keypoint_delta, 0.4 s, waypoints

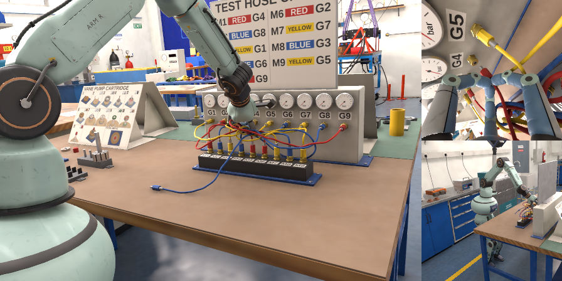R 97 254 1114, 14 71 69, -56 63 -53, 3, tips 0 -10 130, 10 2 133, -8 0 134. Base. Camera 1179, -2 25 97, 100 9 0

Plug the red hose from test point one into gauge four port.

R500508508507488508513484515t500503498i487497492m514496491 B500500500
